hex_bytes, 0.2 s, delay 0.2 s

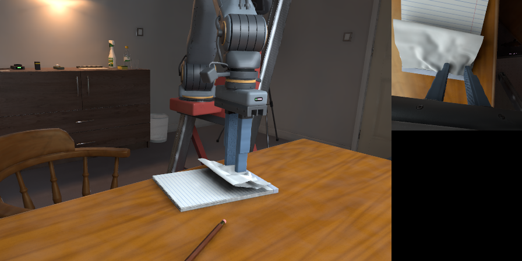R 95 240 675, 0 100 0, -45 0 90, 32. Camera 264, 1 24 97, 100 -3 0

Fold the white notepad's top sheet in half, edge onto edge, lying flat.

7FF7FD7EF800800801C0E
